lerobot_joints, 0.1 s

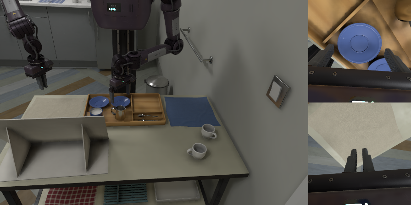R joints 90 93 -121 124 -64 -16 56, 286 -377 163, 0 0 -100, 87 -49 0, 11. L joints -12 16 -52 109 -19 -89 -60, 214 -12 58, 0 0 -100, 73 -69 0, 110. Torso joints 900. Base. Camera 1239 42 758, -81 11 -58, 8 99 7
{"right_j1.pos": 90.2, "right_j2.pos": 92.8, "right_j3.pos": -120.6, "right_j4.pos": 123.8, "right_j5.pos": -63.9, "right_j6.pos": -16.4, "right_j7.pos": 56.4, "right_grip.pos": 10, "left_j1.pos": -11.6, "left_j2.pos": 15.9, "left_j3.pos": -52.3, "left_j4.pos": 108.9, "left_j5.pos": -19.0, "left_j6.pos": -89.1, "left_j7.pos": -60.4, "left_grip.pos": 100, "t1.pos": 900.1, "forward.pos": 0.0, "left.pos": 0.0, "turn_left.pos": 0.0}

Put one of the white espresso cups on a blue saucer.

{"right_j1.pos": 90.2, "right_j2.pos": 92.8, "right_j3.pos": -120.6, "right_j4.pos": 123.8, "right_j5.pos": -63.9, "right_j6.pos": -16.4, "right_j7.pos": 56.4, "right_grip.pos": 10, "left_j1.pos": -13.6, "left_j2.pos": 15.1, "left_j3.pos": -50.2, "left_j4.pos": 113.4, "left_j5.pos": -19.7, "left_j6.pos": -93.2, "left_j7.pos": -61.7, "left_grip.pos": 100, "t1.pos": 900.1, "forward.pos": 0.0, "left.pos": 0.0, "turn_left.pos": 0.0}
